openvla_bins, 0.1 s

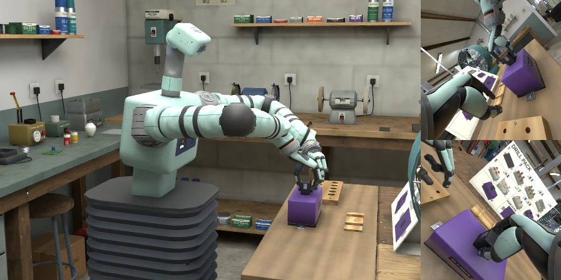R 292 144 1658, 0 99 16, 95 5 -29, 22, tips 13 19 105, 16 53 106, 4 54 105. L 361 129 1803, 11 95 -29, -21 31 93, 8, tips 13 -24 104, 13 -54 105, 6 -36 62. Base. Camera 542, 0 -98 -18

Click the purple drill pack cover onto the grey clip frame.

128 129 128 128 128 128 22 128 129 127 128 127 127 128 128 128 128 128 128 128 128 128 26 128 128 128 128 128 128 128 128 128 128 128 128
